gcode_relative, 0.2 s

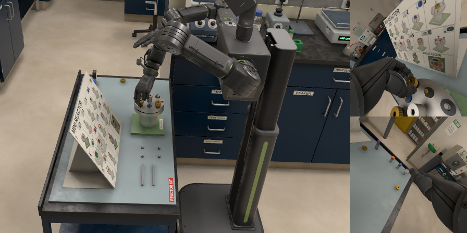R 407 -371 209, 0 -1 -100, 100 1 0, 24, tips 46 87 62, 23 120 82, 4 127 88, -15 122 82, -33 103 72. L 450 40 171, 0 0 -100, -47 -88 0, 19, tips 12 -23 105, 20 -55 105, 5 -53 105, -8 -33 53, -17 -33 47. Base. Camera 452 1534 1146, -8 -82 -57, -100 4 8

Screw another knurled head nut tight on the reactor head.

T1 G91 G1 X0.0 Y0.0 Z0.0 A0.0 B0.0 C0.0 S23.4
T1 M100 (middle) 0.0 -2.1 1.1
T2 G91 G1 X2.2 Y0.0 Z-0.2 A0.0 B0.1 C-20.2 S4.0
T2 M100 (thumb) 0.9 -2.9 -1.1
T2 M100 (index) 0.0 1.1 -0.2
T2 M100 (middle) -0.2 1.4 -0.1
T2 M100 (ring) 0.0 0.0 -1.4
T2 M100 (little) -0.4 0.7 -1.0
